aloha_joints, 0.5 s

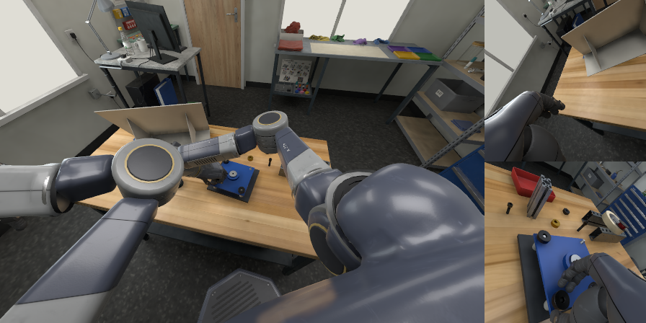R joints 11 78 -102 73 66 -110 155, 490 -129 865, 0 -1 -100, -2 -100 1, 33, tips 15 23 124, 24 70 125, 6 71 126, -10 40 66, -22 39 59. L joints -38 96 64 111 -69 -99 -66, 467 275 1120, 0 0 -100, -100 -1 0, 96, tips 15 12 123, 21 -106 124, 4 -106 125, -13 -107 122, -28 -104 102. Torso joints 581. Base. Head -30 50. Camera 101 -39 1438, 56 -32 -76, -50 -87 0
[-0.663, 1.668, 1.121, 1.929, -1.201, -1.735, -1.153, 1.00, 0.015, 0.012, 0.123, 0.021, -0.106, 0.124, 0.004, -0.106, 0.125, -0.013, -0.107, 0.122, -0.028, -0.104, 0.102, 0.188, 1.366, -1.775, 1.271, 1.156, -1.915, 2.703, 0.34, 0.015, 0.023, 0.124, 0.024, 0.070, 0.125, 0.006, 0.071, 0.126, -0.010, 0.040, 0.066, -0.022, 0.039, 0.059, 0.581, 0.000, 0.000, 0.000, -0.518, 0.866]

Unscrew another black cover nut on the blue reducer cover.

[-0.663, 1.668, 1.121, 1.929, -1.201, -1.735, -1.153, 1.00, 0.015, 0.012, 0.123, 0.021, -0.106, 0.124, 0.004, -0.106, 0.125, -0.013, -0.107, 0.122, -0.028, -0.104, 0.102, 0.188, 1.367, -1.773, 1.272, 1.157, -1.916, 2.702, 0.22, 0.015, 0.025, 0.124, 0.024, 0.061, 0.125, 0.006, 0.062, 0.126, -0.010, 0.040, 0.066, -0.021, 0.039, 0.060, 0.581, 0.000, 0.000, 0.000, -0.518, 0.866]
